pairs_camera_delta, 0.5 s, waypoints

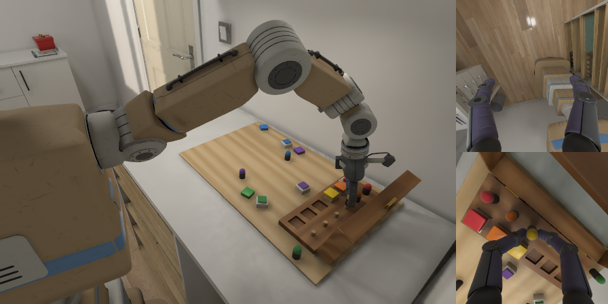R 325 123 711, 18 82 54, -27 57 -78, 14, tips 0 -15 145, 0 15 146. L -859 -79 695, 1 82 58, 92 -24 32, 126, tips 0 75 146, 0 -74 147. Base. Camera 577, -1 -82 -58

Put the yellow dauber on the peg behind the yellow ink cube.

R: position x=+0 y=+8 z=+6 rotation rx=-0.1 ry=+0.0 rz=+0.0 grip=-13 thumb thumb_x=+0 thumb_y=+14 thumb_z=-6 index index_x=+0 index_y=-21 index_z=-9 | L: position x=+0 y=+0 z=+0 | base forward=+0 left=+0 turn_left=+0.0
